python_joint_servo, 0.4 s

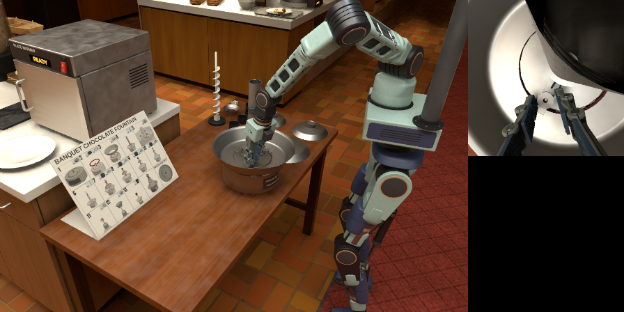R joints -62 59 -42 114 68 25 6, 465 164 141, 19 -12 -97, -54 -84 0, 31. Torso joints 446. Base. Camera 151 1313 923, 27 -80 -54, -95 -33 1
arm.servo_j([-1.087, 1.033, -0.732, 1.994, 1.190, 0.428, 0.110])
arm.gripper.move(0.031)
torso.move(0.446)
base.move(0.000, 0.000, 0.000)

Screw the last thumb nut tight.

arm.servo_j([-1.081, 1.025, -0.725, 1.999, 1.193, 0.422, 0.090])
arm.gripper.move(0.016)
